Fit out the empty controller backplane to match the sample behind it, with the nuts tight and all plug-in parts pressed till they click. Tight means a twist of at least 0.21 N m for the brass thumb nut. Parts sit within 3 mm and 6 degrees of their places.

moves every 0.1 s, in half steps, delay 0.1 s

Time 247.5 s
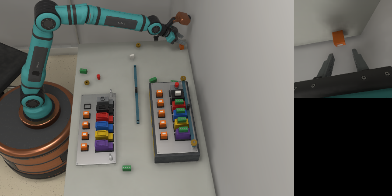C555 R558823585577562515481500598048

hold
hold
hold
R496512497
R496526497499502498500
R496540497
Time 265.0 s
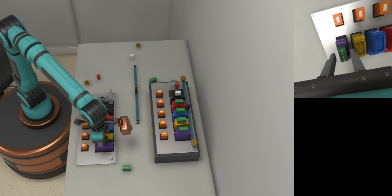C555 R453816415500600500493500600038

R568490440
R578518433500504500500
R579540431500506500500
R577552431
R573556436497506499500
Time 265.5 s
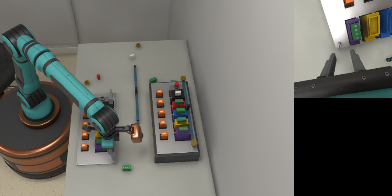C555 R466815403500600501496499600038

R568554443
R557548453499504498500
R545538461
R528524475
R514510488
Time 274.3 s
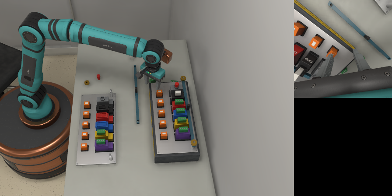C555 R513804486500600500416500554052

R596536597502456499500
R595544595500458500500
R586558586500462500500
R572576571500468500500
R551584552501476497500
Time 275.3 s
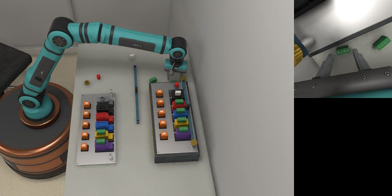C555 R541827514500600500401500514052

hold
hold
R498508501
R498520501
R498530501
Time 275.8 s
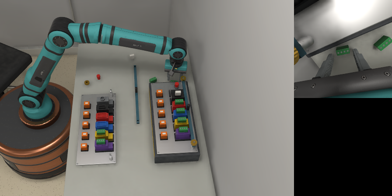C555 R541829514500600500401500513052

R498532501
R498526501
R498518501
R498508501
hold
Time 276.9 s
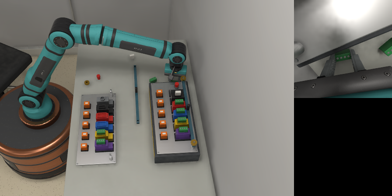C555 R541835514500600501401500513037

R496484502499500498490
R496460500499500498490
R488430495
R480406488
R467392474500498500500
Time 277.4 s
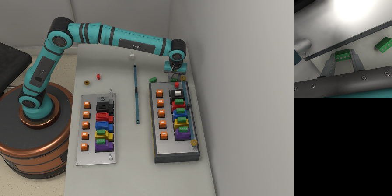C555 R541828513501600500401501513037

R452388464
R433402449500496500500
R417426434498496501500
R404448426498494501500
R397462420499494503500
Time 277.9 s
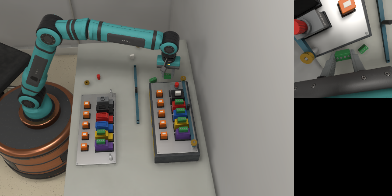C555 R529809503501600500401501511037

R394470419501494502500
R393476418500494500500
R395484417498494501500
R392494416498494501500
R394504415498494501500
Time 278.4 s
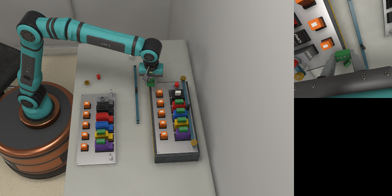C555 R507804486501600500400501506037

R392510416500494500500
R393512418500494500500
R393514418498494501500
R393514418498494501500
R392514416498494501500
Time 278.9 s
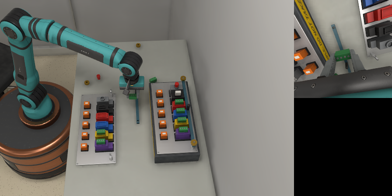C555 R485807468501600500400501501037

R392512416498494501500
R392514416498494501500
R393514418499494503500
R396514418501494502500
R406518426
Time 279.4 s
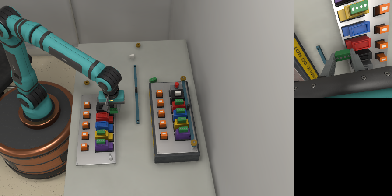C555 R463811450500600500400500496037

R424526440498496501500
R448526459
R471516479498498501500
R487506493
hold
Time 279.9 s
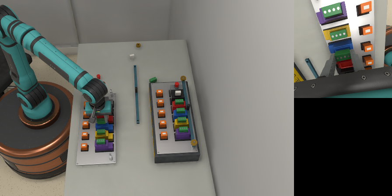C555 R451815440500600500400500494037

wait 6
R496496502
hold
hold
R499502503
R499506503
R499510503
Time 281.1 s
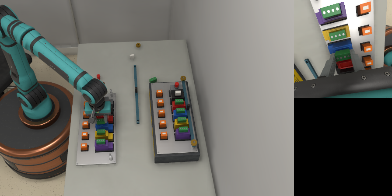C555 R450816440500600500400500494037

R498512501
R496512502
R496514502
R496520502
R496526502
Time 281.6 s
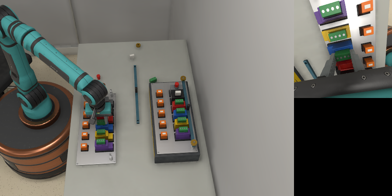C555 R451818440500600500400500494037

R498524501
hold
R498508501
R498502501
R498498501
R496496502
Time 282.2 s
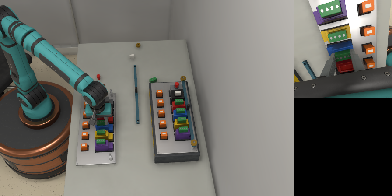C555 R450819440500600500400500494037

R496494502
hold
hold
R498496501
R498496501
hold
R498496501500500500513
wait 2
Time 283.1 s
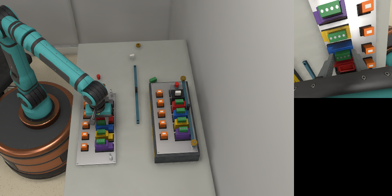C555 R450819440500600500400500494050

hold
R499484503
R501460506499502498500
R514446524499510498500
R538452553500522500500
R560470579500532500500
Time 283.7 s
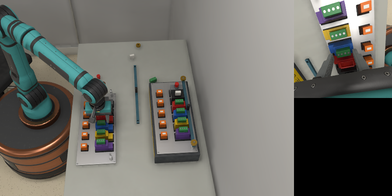C555 R451814441500600500400500496050

R577486598500538500500
R581494607500542500500
R583498610500544500500
R583500610502544499500
R583500610501544497500
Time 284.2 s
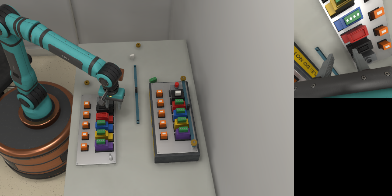C555 R466811460499600500403499522050

R583502610501544497500
R586500611501544497500
R586500611502544499500
R584502612502544499500
R584502612502544499500
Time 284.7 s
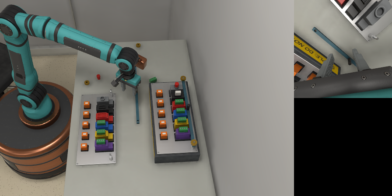C555 R484811482500600500415500552050

R584500612499546498500
R585502609499546498500
R585508609501544497500
R576528601502540499500
R563556585502532499500
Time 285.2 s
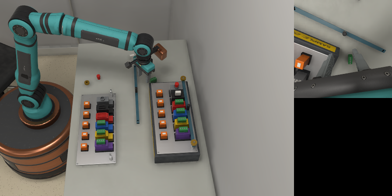C555 R502812505500600499436500577050

R545576562502524499500
R531578543502518499500
R518560527
R510534515499506498500
hold
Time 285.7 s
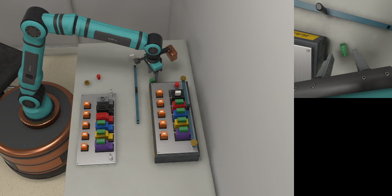C555 R512826518500600500451500587050

R499500503
hold
hold
R498510501500500500488
R498522501
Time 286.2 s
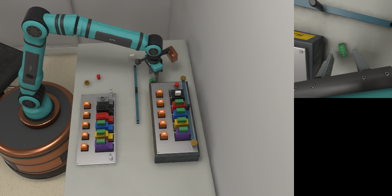C555 R513828519500600500452500588050

R498530501
R497532499
R497526499
R498518501
R498510501
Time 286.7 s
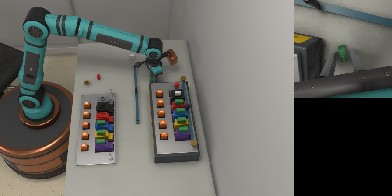C555 R513834519500600500452500588038

hold
hold
hold
hold
R498496501502500499462
hold
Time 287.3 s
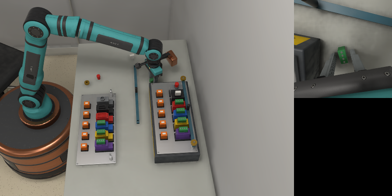C555 R513835519500600500452500588038

hold
hold
R496484500
R494460496
R484434486500502500500
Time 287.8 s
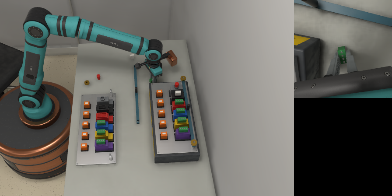C555 R513835519500600501452500588017

R468414469500506500500
R450408451500510500500
R434412437498514501500
R423430423498516501500
R413456412498516501500
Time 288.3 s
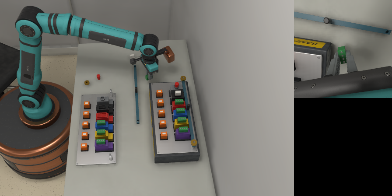C555 R506819511500600501456499590017

R407478406498518501500
R404490403498518501500
R404494403498520501500
R401494402500518500500
R403494401500518500500
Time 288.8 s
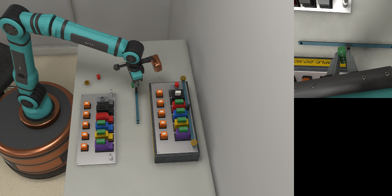C555 R487814492500600500468500595017

R403494401498518501500
R403494401498520501500
R404494403498520501500
R402494404498520501500
R405494405498518501500
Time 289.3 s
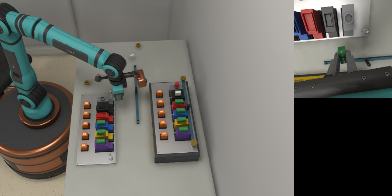C555 R467813471501600501482499598017

R413502412498516501500
R427514427498514501500
R450520449498510501500
R470514472
hold
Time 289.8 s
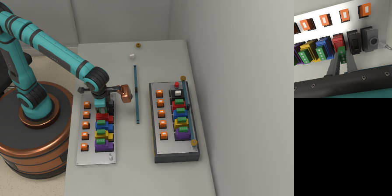C555 R451815454500600500493500600017

hold
hold
hold
R499502503
R501508502
R501512502
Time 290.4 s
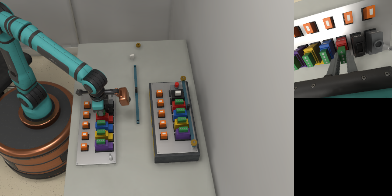C555 R450816452500600500494500600017

R498512501
R496514502
R496516502
R498522501
R498526501
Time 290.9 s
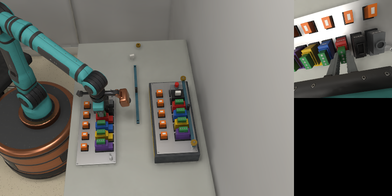C555 R450818452501600500494500600017

R498526501
R498518501
R498512501
R498504501
R498500501
R498498501
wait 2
R496498502500500500515
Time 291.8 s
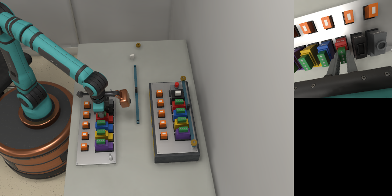C555 R450819452500600500494500600017

hold
hold
hold
R499492503
R500472504
R502452513
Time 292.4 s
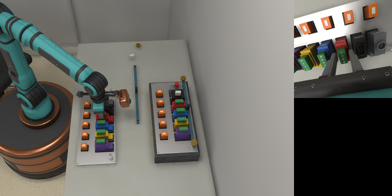C555 R450819452500600500494500600032

R510448542500496500500
R518458576500494500500
R528480604500492500500
R532498621500492500500
R535510626500492500500
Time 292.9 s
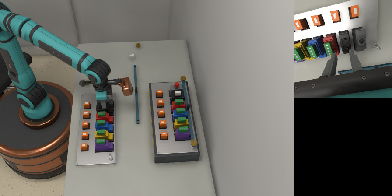C555 R453811465500600500491500600032

R536514628502492499500
R535516630502492499500
R535518630502490499500
R537518629502490499500
R537518629502492499500
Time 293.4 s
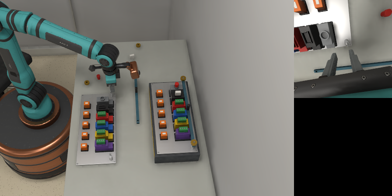C555 R461815491500600499484500599032

R537518629502492499500
R537518629502492499500
R537518629502490499500
R537518629502490499500
R537518629502492499500
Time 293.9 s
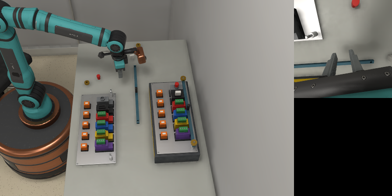C555 R469819518500600500478500598032

R537518629502492499500
R537518629502492499500
R537518629502490499500
R535518626502492499500
R533518618502492499500
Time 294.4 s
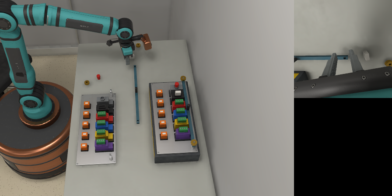C555 R477823545500600500472500596032

R528518600502494499500
R523518580502494499500
R515514551
R506506526
hold
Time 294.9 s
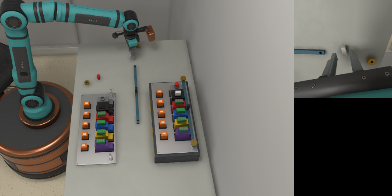C555 R482827562500600500468500595032

hold
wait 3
R499498498
R498498496
hold
hold
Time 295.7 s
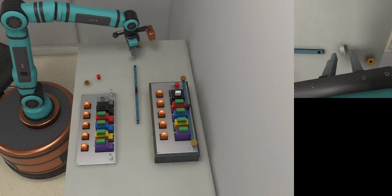C555 R483827563500600500468500595032

hold
R500512500
R500524500498498501500
R500536500
R498536501
R497530499
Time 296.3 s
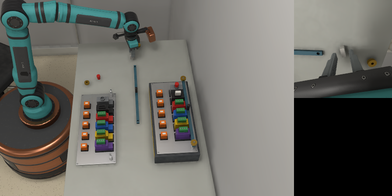C555 R483830563500600500467500594032

R497520499
hold
hold
hold
hold
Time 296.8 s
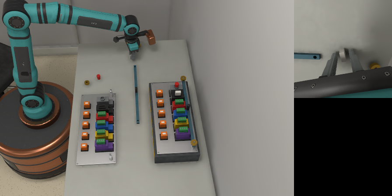C555 R483835563500600499467500594032

R497498499500500500468
hold
hold
hold
R497486495
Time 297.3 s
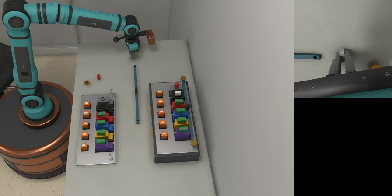C555 R483835563500600499467500594011

R495462485502502499500
R486446460502504499500
R473446424502506499500
R462454394500508500500
R454462375498510501500
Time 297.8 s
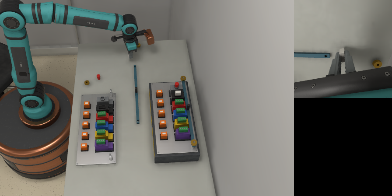C555 R480827555500600501469499595011

R453466367498510501500
R452468365498510501500
R452468365498512501500
R451468363498512501500
R451468363498510501500
